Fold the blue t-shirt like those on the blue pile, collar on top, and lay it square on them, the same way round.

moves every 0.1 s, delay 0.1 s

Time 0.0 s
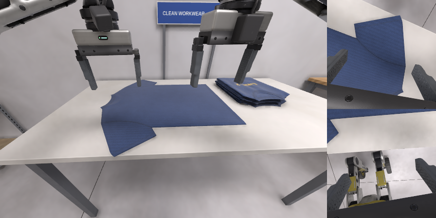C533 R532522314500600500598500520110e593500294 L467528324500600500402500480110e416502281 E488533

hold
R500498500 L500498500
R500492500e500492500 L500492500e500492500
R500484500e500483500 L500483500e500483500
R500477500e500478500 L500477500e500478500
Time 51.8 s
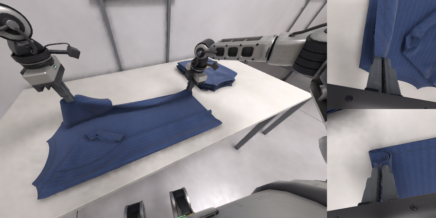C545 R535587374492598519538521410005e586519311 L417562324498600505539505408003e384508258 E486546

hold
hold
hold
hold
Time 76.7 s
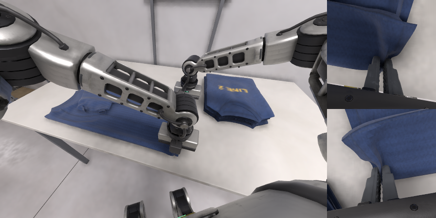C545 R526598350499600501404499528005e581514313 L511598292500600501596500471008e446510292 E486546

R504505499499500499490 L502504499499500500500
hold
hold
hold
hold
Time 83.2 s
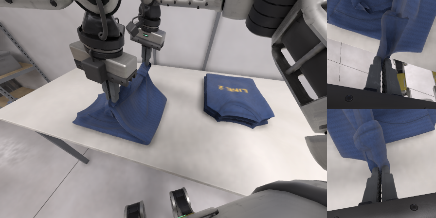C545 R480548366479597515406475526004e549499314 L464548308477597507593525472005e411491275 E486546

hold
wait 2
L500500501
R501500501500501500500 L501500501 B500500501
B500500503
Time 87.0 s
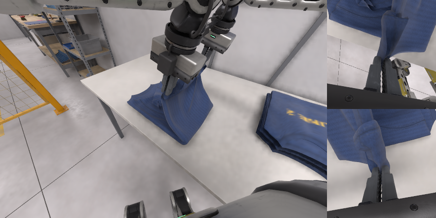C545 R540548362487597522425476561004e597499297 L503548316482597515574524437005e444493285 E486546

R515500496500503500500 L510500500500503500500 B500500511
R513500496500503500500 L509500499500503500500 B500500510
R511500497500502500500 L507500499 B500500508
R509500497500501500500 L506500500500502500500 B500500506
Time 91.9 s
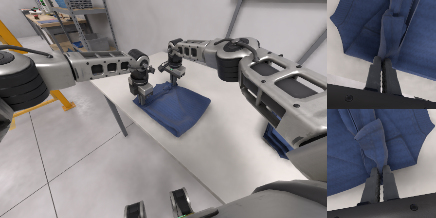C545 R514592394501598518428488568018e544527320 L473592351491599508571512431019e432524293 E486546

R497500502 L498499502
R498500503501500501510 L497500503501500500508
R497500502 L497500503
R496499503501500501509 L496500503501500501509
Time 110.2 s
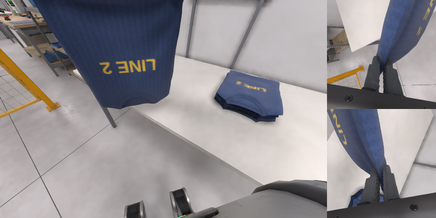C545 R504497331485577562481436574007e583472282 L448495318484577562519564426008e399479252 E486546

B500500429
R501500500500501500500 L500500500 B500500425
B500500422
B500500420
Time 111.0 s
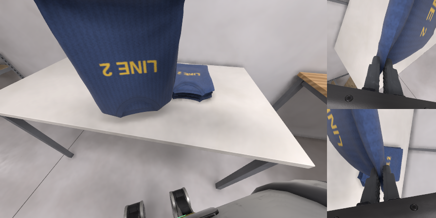C545 R504497331485577562482436575007e583472282 L448495317485577562518564425008e399479253 E486546

B500500427
B500500432
B500500439
B500500445
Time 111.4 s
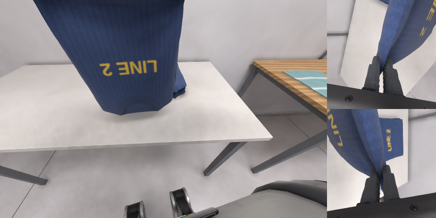C545 R504497331485577562482436575007e583472283 L448495317485577562518564425008e399479252 E486546

R499500500 B500500453
B500500461
B500500470
R499499500 B500500479
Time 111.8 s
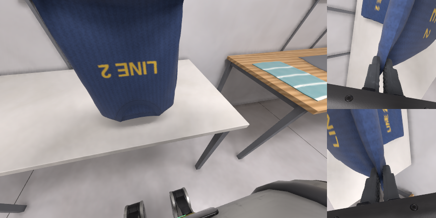C545 R504497331485577562482436575007e582472284 L448495317485577562518564426008e398479251 E486546

L499500499 B500500489
B504500497
B517500501
B533500501
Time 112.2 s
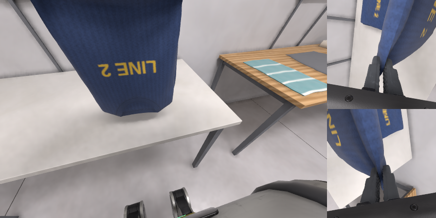C545 R504497331485577563482436574007e580472286 L448495317485576563518564426008e397479252 E486546

R499502504 B545500500
B549500499
B544500499
L500499499 B531500500
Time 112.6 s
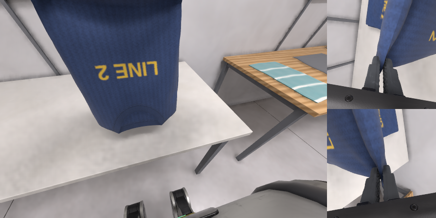C545 R503497331485577562482436575007e580472286 L448495317485577562518564425008e397479252 E486546

B514500500
hold
hold
hold
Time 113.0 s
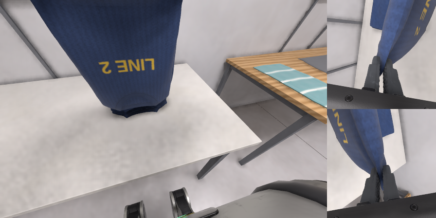C545 R503497331485577562482436575007e581472284 L448495317485577562518564426008e398479250 E486546

hold
hold
hold
hold
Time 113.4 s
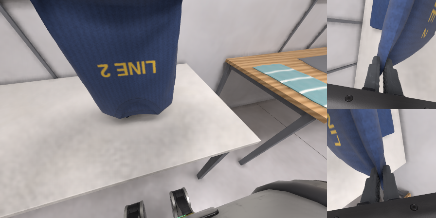C545 R503497331485577562482436574007e581472285 L448495317485577563518564426008e398479250 E486546

hold
hold
hold
hold
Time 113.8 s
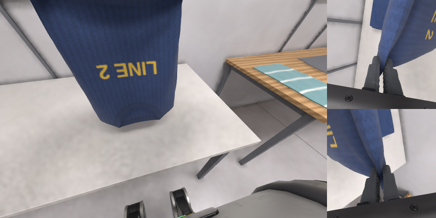C545 R503497331485577562482436575007e581472284 L448495317485577562518564426008e398479250 E486546

hold
hold
hold
hold
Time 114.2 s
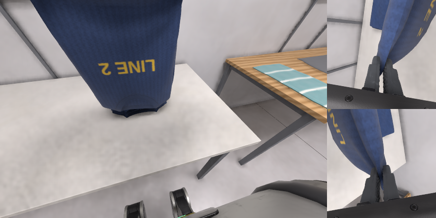C545 R503497331485577562482436575007e581472284 L448495317485577563518564426008e398479250 E486546

hold
hold
hold
hold
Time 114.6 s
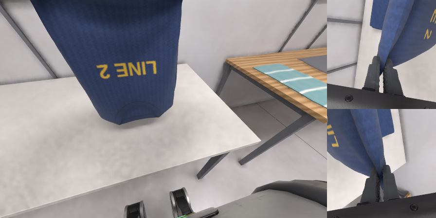C545 R503497331485577562482436575007e581472284 L448495317485577562518564426008e398479250 E486546

hold
hold
hold
hold
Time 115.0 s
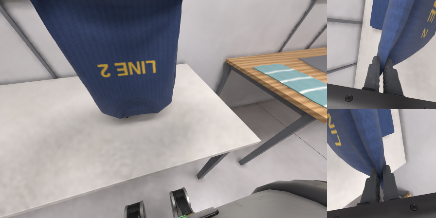C545 R503497331485577562482436575007e581472284 L448495317485577562518564426008e398479250 E486546

hold
hold
hold
hold
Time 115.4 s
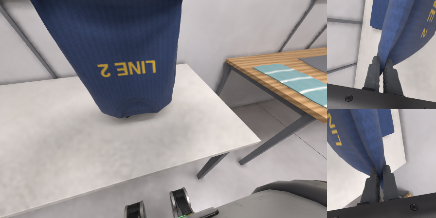C545 R503497331485577562482436575007e581472284 L448495317485577563518564426008e398479250 E486546

hold
hold
hold
hold
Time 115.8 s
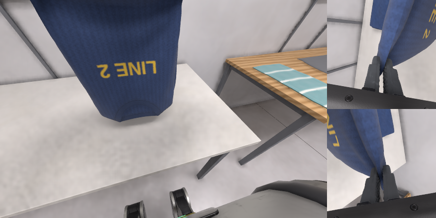C545 R503497331485577562482436575007e581472284 L448495317485577562518564426008e398479250 E486546

hold
hold
hold
hold
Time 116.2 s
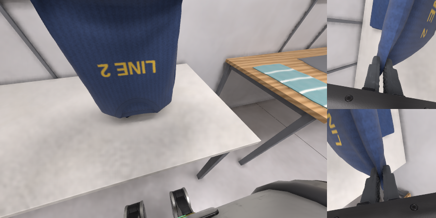C545 R503497331485577562482436575007e581472284 L448495317485577562518564426008e398479250 E486546

R500504500 L500504500
R500508501 L501509501
R501512502499500500500 L501512501499500500500
R501514502 L501514501
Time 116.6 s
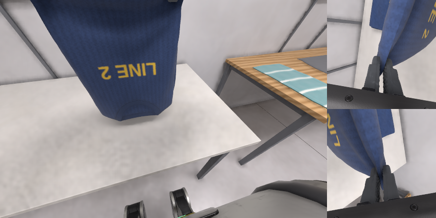C545 R503499331485577562482436575007e581473285 L448497318485577562518564425008e397480250 E486546

R501515502499499500500 L501515501499499500500
R501515502499499500500 L501516501
R501515502499500500500 L501516502499500500500
R501514501499500500500 L500515501499500500500
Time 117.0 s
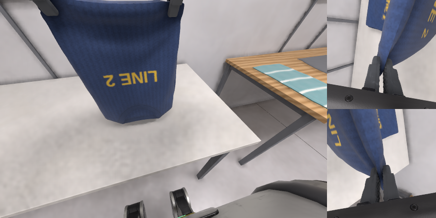C545 R504506332485578561481437575007e583475287 L449504318485578561519563425008e396482252 E486546

R500512501 L500512501
R501509501499500500500 L501510501499500500500
R501505501 L501506500
hold
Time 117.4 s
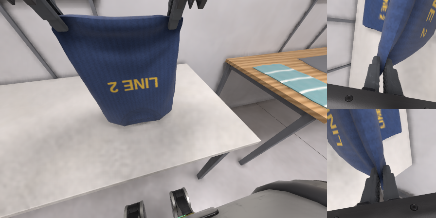C545 R504510333485579560481438576007e583476288 L449509319484579560519562424008e395483253 E486546

hold
hold
hold
hold
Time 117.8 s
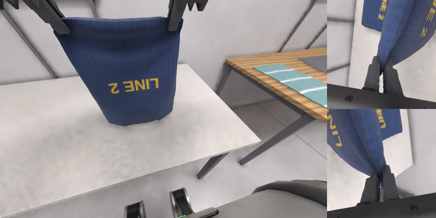C545 R504511333485579560481438576007e583476288 L449509318485579560519562424008e395483253 E486546

hold
B504500500
B516500500
B532500500
B544500500
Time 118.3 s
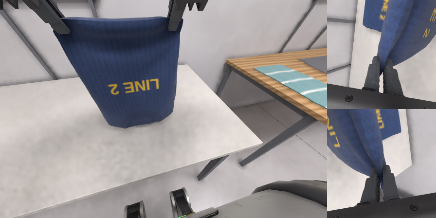C545 R504510333485578560481438576007e583476289 L449509318484578560519562424008e395483253 E486546

L499501503 B548500499
R500500500 B543500499
B530500500
L500499498500500500500 B512500500
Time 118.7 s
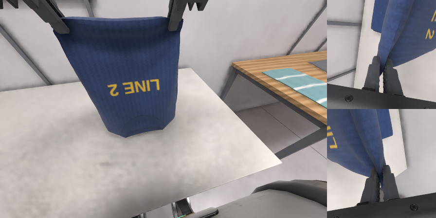C546 R504511333485579559481439577007e584476288 L449509319485579560519562424008e396483252 E486546

hold
L501498497
hold
hold
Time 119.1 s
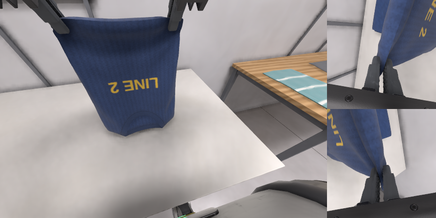C545 R504511333485579560481438576007e583476288 L449509319485579560519562424008e395483253 E486546

R500500500
hold
hold
hold
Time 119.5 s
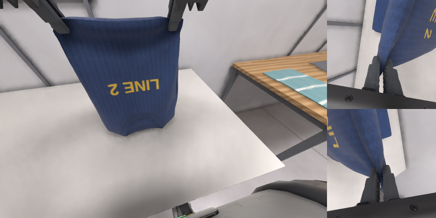C545 R504511333485579560481438576007e583476288 L449509319485579560519562424008e396483253 E486546

hold
hold
hold
hold
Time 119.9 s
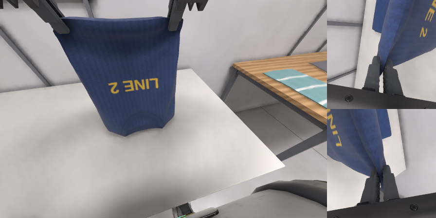C545 R504511333485579560481438576007e583476288 L449509319485579560519562424008e396483253 E486546

hold
hold
hold
hold
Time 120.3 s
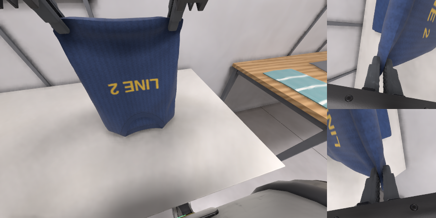C545 R504511333485579560481438576007e583476288 L449509319485579560519562424008e396483253 E486546

hold
hold
hold
hold
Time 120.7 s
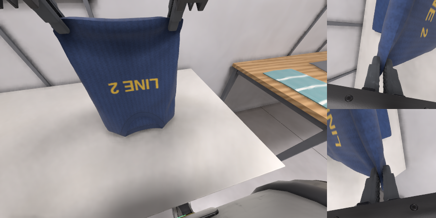C545 R504511333485579560481438576007e583476288 L449509319485579560519562424008e396483253 E486546

hold
hold
hold
hold
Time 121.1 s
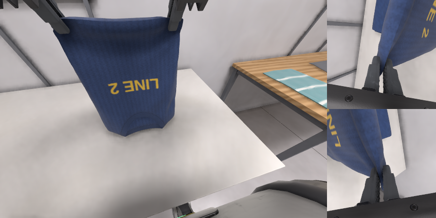C545 R504511333485579560481438576007e583476288 L449509319485579560519562424008e396483253 E486546

hold
hold
hold
hold
hold
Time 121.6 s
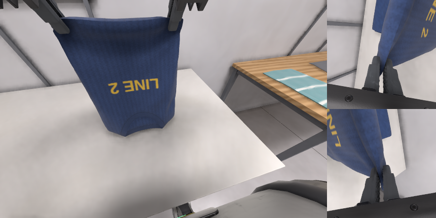C545 R504511333485579560481438576007e583476288 L449509319485579560519562424008e396483253 E486546

hold
hold
hold
R499503503 L499503503
R498505507 L498506507
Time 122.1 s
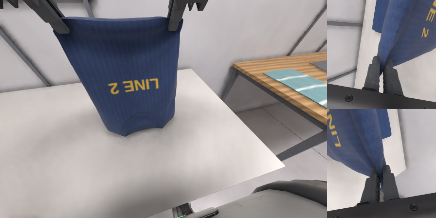C545 R504511333485579560481438576007e583476289 L449510319485579560519562424008e395483253 E486546

R497507510499500500500 L497507510499500500500
R496508511 L496507510
R496508511 L496508510
R496509511 L496509511
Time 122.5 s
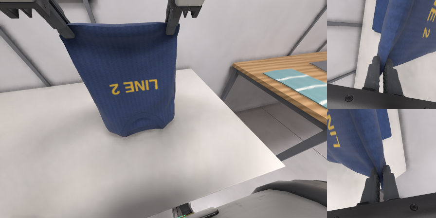C545 R502514338485579559481439577007e581478291 L447513323485579559519561423008e395485255 E486546

R496510513499500500500 L496510513499500499500
R496511514 L496511513
R496512515499500499500 L496512514499500500500
R496512515 L496513515
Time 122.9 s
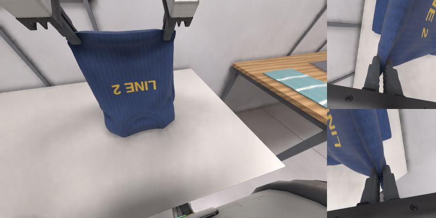C545 R501519344485580558480440578007e579480295 L446518329485580558520560422008e395488258 E486546

R495513516499500500500 L495514516499500500500
R495515517 L495515516
R495516517499500500500 L496516516499500500500
R496517518 L495517518499500499500
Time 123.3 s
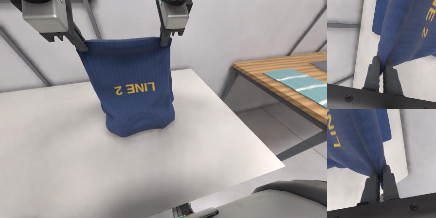C545 R499526351485581557480442579007e576482299 L444524336485581557520559421008e395491262 E486546

R495518519499500500500 L495519519499500499500
R495519519 L495519519499500500500
R495520519499500500500e490507509 L495520519
R495521519 L495521519499500500500
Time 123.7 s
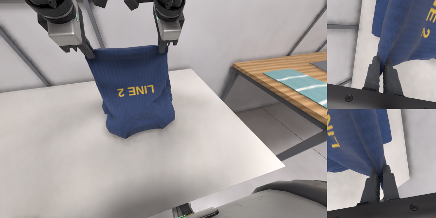C545 R497534359486582555480443580007e572486303 L442533345485582555521557421008e396496266 E486546

R495521520499500500500 L495522519
R495521521 L495522520499500500500e505507509
R495522520499500500500 L495523520e505509510
R495523519 L495523519499500499500e505512511
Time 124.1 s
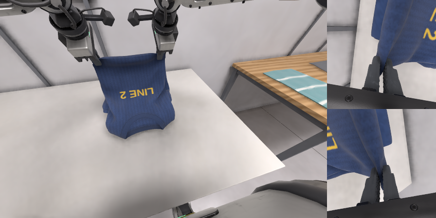C545 R494544368486583554479444580007e567491308 L439543353485583554521556420008e398500271 E486546

R495523519499500499500 L495523519
R495522519 L496522519499501500500
R496521519499500500500 L496522518
R496521518 L496521517499500500500
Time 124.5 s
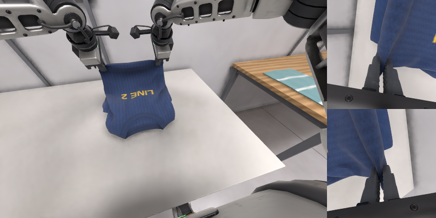C545 R492553377486584552479446581007e562497312 L438553362486584552521554418008e401506276 E486546

R496520517499500500500 L495520517
R495518516 L495519516499500499500
R496517516499500500500 L496518515
R496516515 L496516514
